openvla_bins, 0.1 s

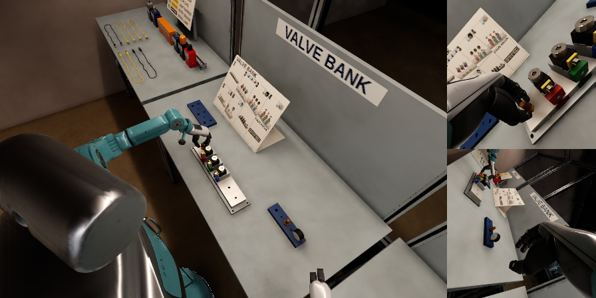R 273 396 711, 34 19 92, 1 -98 20, 30, tips 15 24 125, 24 69 125, 6 69 125. L -100 -21 1173, -1 61 79, -92 31 -26, 16, tips 14 -29 124, 25 -59 126, 6 -60 125. Base. Camera 977, 0 -61 -79

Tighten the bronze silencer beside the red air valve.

128 128 128 128 128 128 80 128 128 128 128 128 128 128 128 128 128 128 128 129 103 97 41 128 122 128 127 137 128 129 136 129 128 128 128
